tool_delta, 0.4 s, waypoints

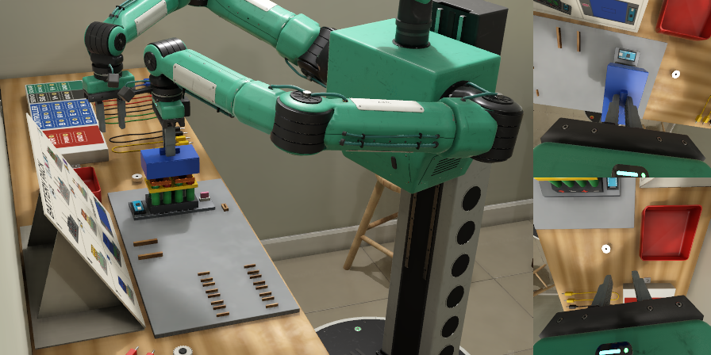R -339 775 1727, 1 100 0, -88 1 -47, 36. L -188 759 1573, 1 100 0, -32 0 95, 11. Camera 1767, 1 46 89, 100 -3 0

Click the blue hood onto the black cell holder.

R500500500 L500501512500500500496
